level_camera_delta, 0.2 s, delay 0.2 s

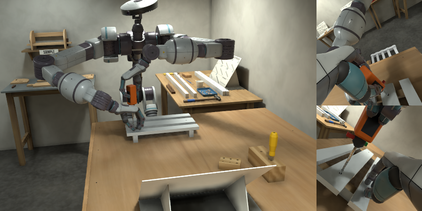R -141 618 1519, 27 96 10, 89 -29 34, 8, tips 21 44 153, 30 72 155, 6 72 155. L -162 456 1605, 1 100 3, 94 -2 35, 32, tips 36 -31 153, 28 -87 155, 5 -79 152. Base. Camera 1496, -1 31 95, 100 3 0

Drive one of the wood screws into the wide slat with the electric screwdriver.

R500507500500500500509t500491502i500500500m500500500 L500509499500501499485t495462486i501529491m501509496 B500500500
